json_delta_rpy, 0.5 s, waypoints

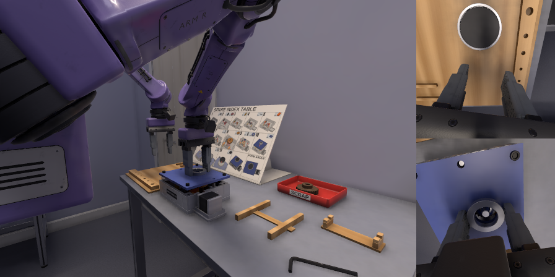R 419 -15 82, 0 0 -100, 100 -1 0, 52. L 410 201 107, 0 0 -100, -98 21 0, 48. Base. Camera 86 -498 253, 61 78 -14, 79 -61 -2

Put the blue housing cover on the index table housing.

{"right": {"position": {"x": -0.1, "y": -0.4, "z": -13.8}, "rotation": {"roll": 0.0, "pitch": 0.1, "yaw": 0.0}, "grip": 0.44}, "left": {"position": {"x": -0.2, "y": -0.3, "z": 0.0}, "rotation": {"roll": -0.1, "pitch": 0.0, "yaw": 0.0}}}
